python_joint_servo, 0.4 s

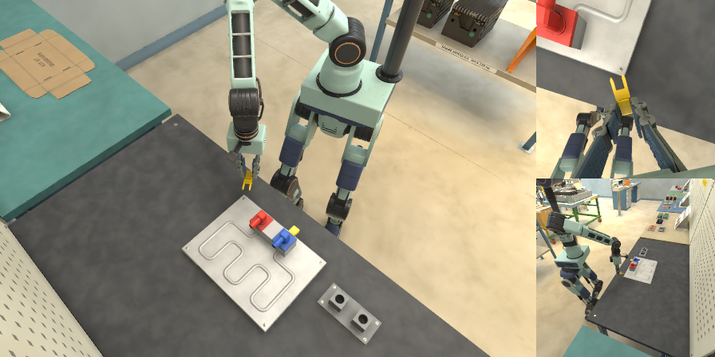R joints 68 47 67 118 124 -56 11, 434 -116 70, -1 0 -100, 33 -95 0, 21. Torso joints 405. Base. Camera 980 229 955, -51 -26 -82, -46 89 0
arm.servo_j([1.178, 0.827, 1.174, 2.057, 2.172, -0.977, 0.198])
arm.gripper.move(0.021)
torso.move(0.405)
base.move(0.000, 0.000, 0.000)

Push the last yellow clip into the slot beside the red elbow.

arm.servo_j([0.901, 0.757, 1.088, 2.051, 2.259, -0.908, 0.818])
arm.gripper.move(0.000)
